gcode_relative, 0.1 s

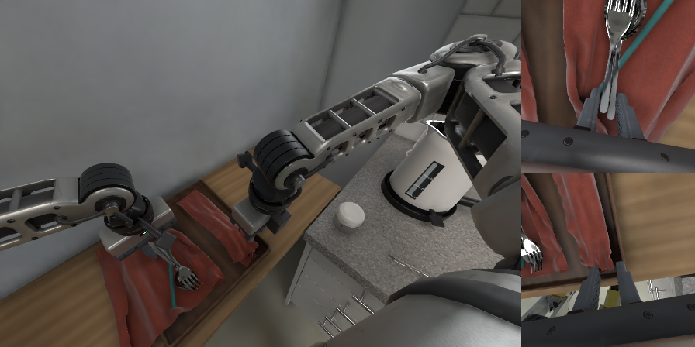R 305 -95 79, 12 16 -98, 39 -91 -10, 23. L 376 109 25, 3 1 -100, -40 92 0, 23. Base. Head -22 45. Camera 115 -30 449, 66 -27 -71, -37 -93 0

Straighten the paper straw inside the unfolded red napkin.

T2 G91 G1 X0.5 Y0.2 Z-1.0 A0.0 B0.0 C0.0 S22.7
